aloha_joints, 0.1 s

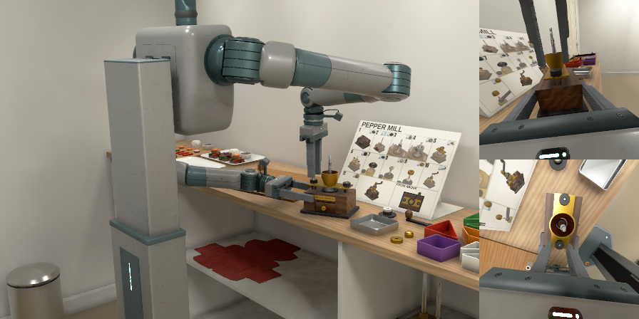R joints 80 27 -101 115 75 -80 160, 491 -71 133, 0 0 -100, -93 -36 0, 37. L joints 7 23 -46 97 108 -21 92, 492 -78 58, 40 -91 -9, -92 -40 0, 100. Torso joints 880. Base. Camera -842 -1400 607, 59 78 -22, 79 -61 -3
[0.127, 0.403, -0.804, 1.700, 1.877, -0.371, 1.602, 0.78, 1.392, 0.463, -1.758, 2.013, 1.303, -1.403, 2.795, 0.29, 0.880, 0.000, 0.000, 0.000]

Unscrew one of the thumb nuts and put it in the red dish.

[0.129, 0.406, -0.809, 1.708, 1.869, -0.358, 1.612, 0.70, 1.376, 0.463, -1.778, 2.003, 1.279, -1.383, 2.793, 0.26, 0.878, 0.000, 0.000, 0.000]
